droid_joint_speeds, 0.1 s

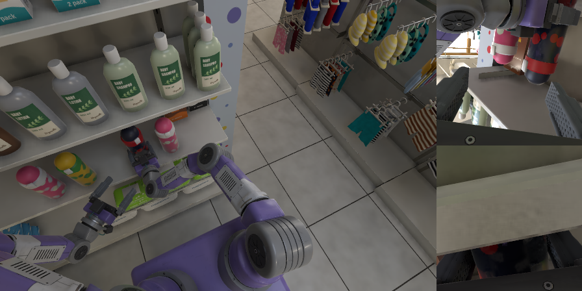R joints 9 106 34 75 -15 -76 -52, 622 82 44, 99 8 -9, -8 100 0, 76. L joints 38 54 -4 122 -88 -73 -9, 428 169 149, 64 -76 -9, 76 65 0, 94. Torso joints 330. Camera 31 -28 915, 46 -21 -86, -42 -91 0

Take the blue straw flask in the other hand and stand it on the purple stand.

[-0.01, 0.01, 0.00, -0.01, 0.00, 0.00, -0.01, 0.29, 0.00, 0.00, 0.00, 0.00, 0.00, 0.00, 0.00, 0.00, 0.000]
